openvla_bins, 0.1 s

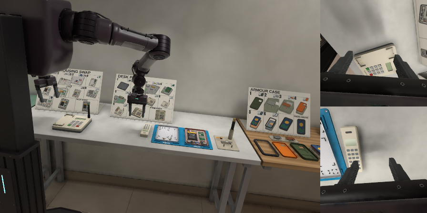R -139 47 1335, -9 93 34, -99 -12 6, 66. L -655 -50 1337, 10 95 28, 50 -30 82, 90. Base. Camera 1400, 9 -93 -34

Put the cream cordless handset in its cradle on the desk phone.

134 131 128 128 128 128 154 114 128 125 127 118 121 208 128 128 128
